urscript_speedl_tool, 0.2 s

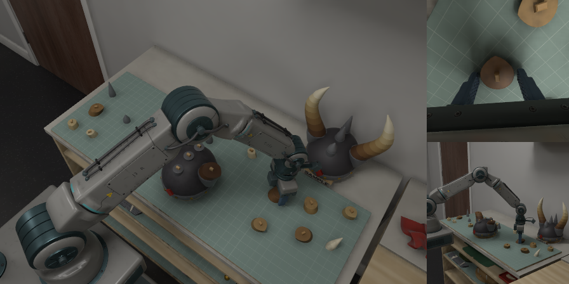R 223 1011 561, 0 100 0, 18 0 -98, 60. Base. Camera 1042, 1 80 60, 100 -2 0

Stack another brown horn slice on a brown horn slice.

speedl(in_tool([0.001, 0.001, -0.001, -0.01, 0.04, 0.00]), a=5)
rq_move(159)
set_base([0.000, 0.000, 0.00])
